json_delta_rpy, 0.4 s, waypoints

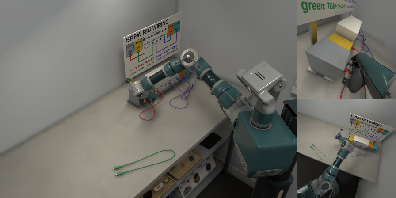R 434 -601 39, 14 -18 -97, -78 -62 0, 0, tips 17 36 105, 18 57 107, 6 45 63, -10 43 56, -22 42 50. Base. Camera 571 789 1161, -9 -78 -62, -99 12 -1

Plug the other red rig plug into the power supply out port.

{"arm": {"position": {"x": 9.3, "y": -7.9, "z": 1.5}, "rotation": {"roll": 0.0, "pitch": -0.2, "yaw": 0.1}, "thumb": {"thumb_x": 4.5, "thumb_y": 20.3, "thumb_z": -12.1}, "index": {"index_x": 5.0, "index_y": -20.9, "index_z": -13.8}, "middle": {"middle_x": 0.0, "middle_y": 0.1, "middle_z": 0.0}, "ring": {"ring_x": -0.1, "ring_y": 0.3, "ring_z": -0.2}, "little": {"little_x": 0.7, "little_y": -0.8, "little_z": 0.6}}, "base": {"forward": 0.1, "left": -0.1, "turn_left": 0.0}}
